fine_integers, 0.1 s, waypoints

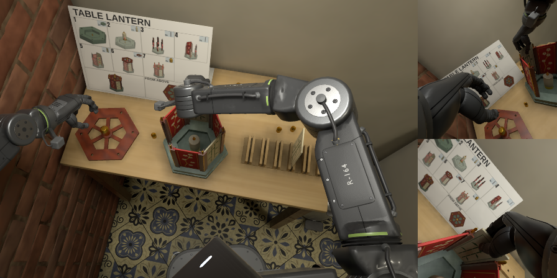R 586 28 211, -1 -4 -100, 99 -14 -1, 2, tips 12 29 104, 18 44 105, 4 44 105, -11 40 102, -23 40 92. L 532 299 260, 3 -27 -96, -88 45 -15, 30, tips 12 -18 105, 20 -60 105, 6 -61 105, -8 -34 55, -18 -33 50. Base. Camera 151 25 1063, 34 -3 -94, -9 -100 0
58555,2814,21113,23527,20507,-562,239,1246,2883,10438,1800,4385,10522,395,4378,10522,-1074,4015,10236,-2340,4021,9188,53180,29922,25975,15466,-25714,3825,2966,1228,-1816,10455,2020,-6033,10504,556,-6052,10525,-800,-3351,5527,-1822,-3296,4976,0,0,0

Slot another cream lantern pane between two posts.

58461,2804,17922,23606,20401,-427,85,1240,3131,10370,1763,4213,10485,396,4384,10520,-1052,3999,10192,-2328,4074,9185,53175,29923,25961,15462,-25714,3815,2915,1244,-1865,10456,2018,-5945,10502,554,-6056,10522,-802,-3344,5525,-1812,-3297,4985,0,0,0
